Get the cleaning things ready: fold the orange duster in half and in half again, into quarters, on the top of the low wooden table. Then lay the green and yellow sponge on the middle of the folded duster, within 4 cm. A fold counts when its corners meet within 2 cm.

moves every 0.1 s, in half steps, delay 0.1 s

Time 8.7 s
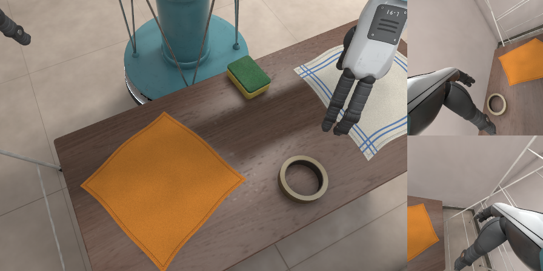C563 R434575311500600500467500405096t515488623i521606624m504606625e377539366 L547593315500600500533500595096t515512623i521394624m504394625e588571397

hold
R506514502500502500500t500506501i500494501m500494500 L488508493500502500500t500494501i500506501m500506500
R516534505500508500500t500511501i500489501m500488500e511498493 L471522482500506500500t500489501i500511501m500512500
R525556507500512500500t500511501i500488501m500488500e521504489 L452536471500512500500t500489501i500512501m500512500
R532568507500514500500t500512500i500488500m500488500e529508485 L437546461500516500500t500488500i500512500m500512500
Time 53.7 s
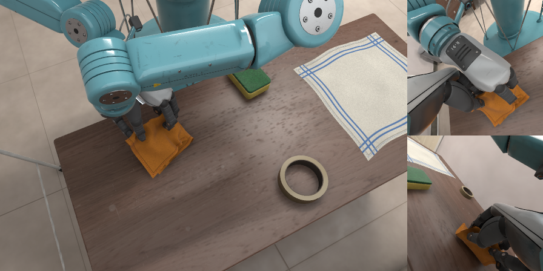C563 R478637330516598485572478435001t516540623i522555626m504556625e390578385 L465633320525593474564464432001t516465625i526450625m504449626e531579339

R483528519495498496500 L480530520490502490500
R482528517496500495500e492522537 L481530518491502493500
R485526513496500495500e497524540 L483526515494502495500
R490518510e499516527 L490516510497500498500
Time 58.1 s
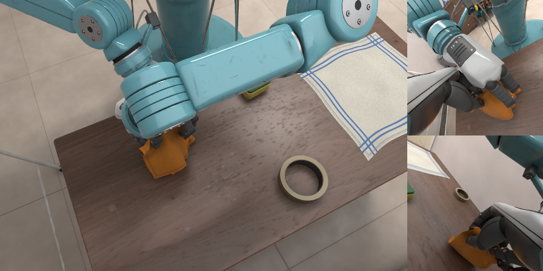C563 R487628322511599490571485431015t515532624i521562625m504562625e400574376 L474624312510599488571484432000t516465625i526450625m504449626e542576337

hold
hold
hold
hold
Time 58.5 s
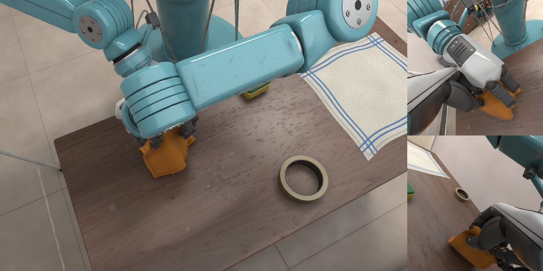C563 R487628322511599490571485431014t515532624i521561625m504562625e400574376 L474624312510599488571484432000t516465625i526450625m504449626e542575337

hold
hold
R500500500500492500500e494482485 L500500500500486500500
R500500500500484500500e489464471 L498500499502472501500
R498500499500480500500 L500500497502466501500
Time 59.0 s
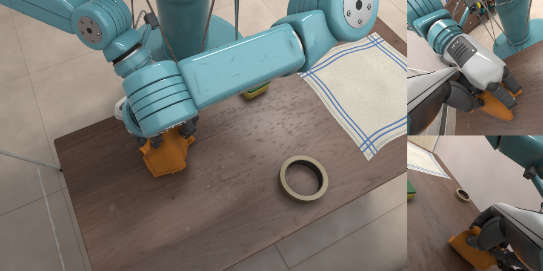C563 R487628322512599490574485434014t515532624i521561625m504562625e399573375 L474624312510599488576485436000t516465625i526450625m504449626e543576338

R500500500500480500500e493458469 L500500497500466500500
R500500500500478500500e495450464 L498500499500466500500
R500500500500478500500e502442461 L498500499500466500500
R500500500502480501500e507440462 L500500497500466500500t503476491
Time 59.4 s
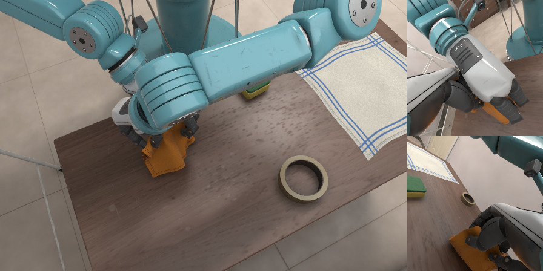C563 R487628322513599492583485446014t515532624i521561625m504562625e398564368 L474624312513599492589485457000t514465625i526451625m504449626e546578341

R498500499502482501500t500502500i500498500e511440466 L501500498500470500500
R498500499500488500500t500506499i500496499m500498500 L500500497500480500500
Rt501509497i499494498m500497499 L500500500
R500500503t500507498 L499500502
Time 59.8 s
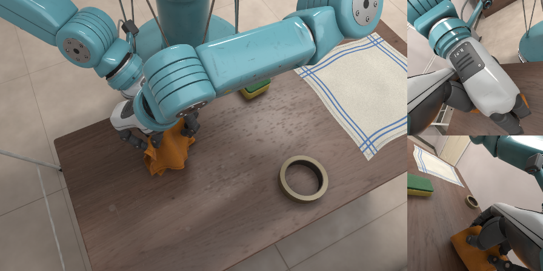C563 R487628322513599493588485456009t515535624i521558625m504561625e399553362 L474624311514599495595485474000t513464625i526452625m504450626e548579343

Rt500502500i500499500m500499500
Rt500498501i500501501
hold
Rt500499500
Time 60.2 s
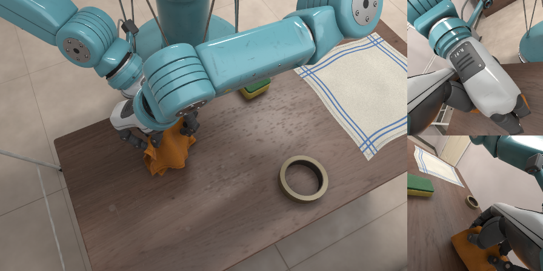C563 R487628322513599493588485456005t516538623i521557625m504559625e399553362 L474624311514599494595485474000t513464625i526452625m504450626e548579343

Rt500501500i500499500m500499500
Rt500500501
Rt500504499i500497499m500498499
Rt501508497i500495498m500497499
Rt501508497i500495498m500497499
hold
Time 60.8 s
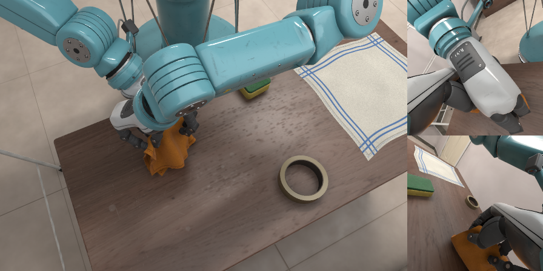C563 R487628322513599493588485456001t516539623i521555624m504557624e399553362 L474624311514599494595485474000t513464625i526452625m504450626e548579343

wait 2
Lt504481493i494508496m501506496
Lt503494497i496498499m500495498
Lt502506500i498486501m500490499
Lt502510500i499485500m500485500
Lt502512501i498484500m500487501
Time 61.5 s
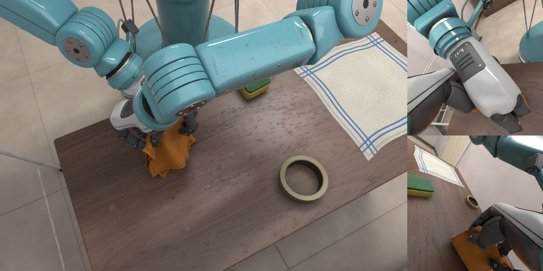C563 R487628322513599493588485456001t516539623i521555624m504557624e399553362 L474624311514599494595485474003t514463624i522446625m504445625e548579343

Lt501506500i499492500m500493500
Lt500502500i500498500m500498500
hold
hold
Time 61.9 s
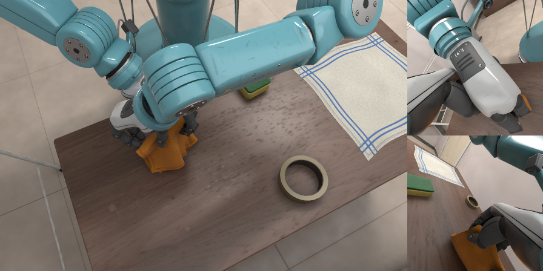C563 R487628322513599493588485456001t516539623i521555624m504557624e399553362 L474624311514599494595485474025t516473624i521432625m504433625e548579343

Lt500499500
hold
hold
L500504500500510500500
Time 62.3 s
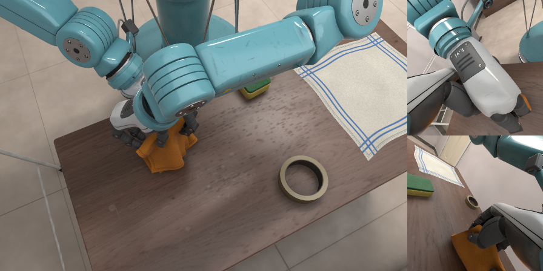C563 R487628322513599493588485456001t516539623i521555624m504557624e399553362 L474624311514599494595485474025t515473624i521433625m504433625e548579343

L503508500500524500500
L503508500500532500500
L503508500500532500500
L502506501500524500500
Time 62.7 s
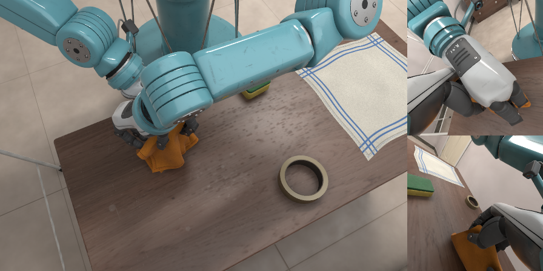C563 R487628322513599493588485456001t516539623i521555624m504557624e399553362 L474626311513599492591485461024t515473624i521433625m504433625e547578342

hold
hold
hold
hold
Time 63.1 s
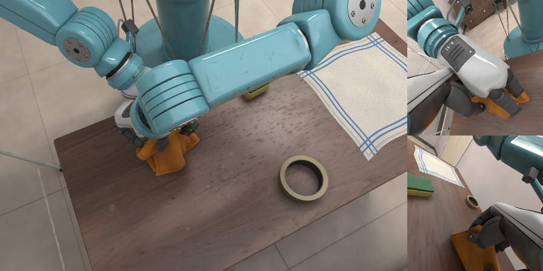C563 R487628322513599493588485456001t516539623i521555624m504557624e399553362 L474626311512599491586485451024t515473624i521433625m504433625e546578341

L500474500
L502448497
L521432486
Re504490495 L533432480
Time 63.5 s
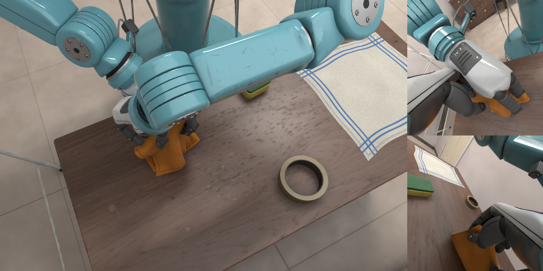C563 R487628322513599493588485456001t516539623i521555624m504557624e399553362 L475621311513599491586484452024t515473624i521433625m504433625e546576339

Re512468484 L529456482
Re517454478
Re520454477
Re521460483
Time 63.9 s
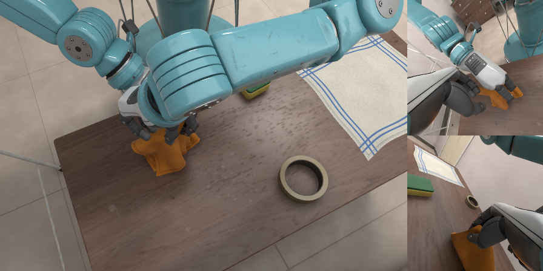C563 R487628322513599493588485455001t516539623i521555624m504557624e401548360 L480612308512599491586485452024t515473624i521433625m504433625e550573337

Re520466487
Re519472489
Re515478491
R500498500501502498500 L506498495
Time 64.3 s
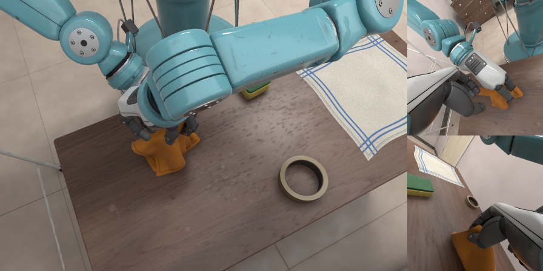C563 R487628322513599493588485456001t516539623i521555624m504557624e405541357 L480612308512599491586485451024t515473624i521433625m504433625e550573337

R501480496506506495500e502476494 L538494474
R501464488511510489500e498468493 L571492451
R503454482514514485500 L589490440
R504454478515516481500 L592492440
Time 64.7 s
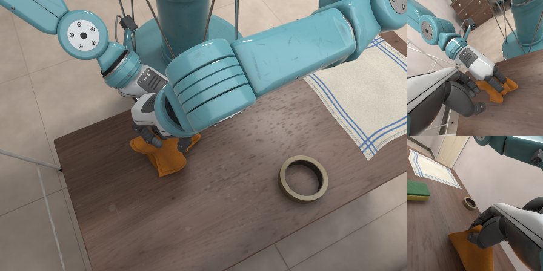C563 R487624321517598497586483452001t516539623i521555624m504557624e406537355 L487611303512599491586485451024t515473624i521433625m504433625e554570336

R505464471514514475500 L594500444502496504500
R504476465512510469500 L598508449505492506500
R505484464511508466500 L599514450505488509500
R505488461510510465500 L598516452505488509500
